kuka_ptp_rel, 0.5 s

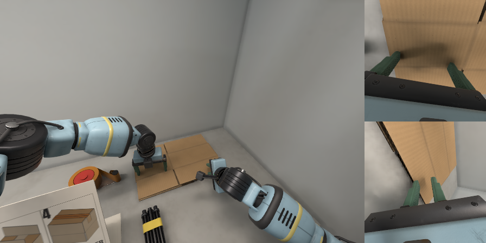R joints 56 29 -51 109 11 -69 -44, 574 -122 849, 74 16 -66, 64 14 75, 27. L joints 117 17 -124 71 105 -58 58, 588 136 822, 4 -3 -100, 16 -99 4, 110. Torso joints 435. Base. Head 0 34. Camera 185 0 1364, 83 0 -56, 0 -100 0

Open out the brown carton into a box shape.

R: PTP_REL {A1 3.83, A2 1.42, A3 0.10, A4 -1.71, A5 9.91, A6 -0.01, A7 -6.77}
R: GRIP(35.3)
L: PTP_REL {A1 0.38, A2 0.45, A3 -1.09, A4 0.38, A5 -4.34, A6 3.58, A7 2.07}
L: GRIP(110.0)
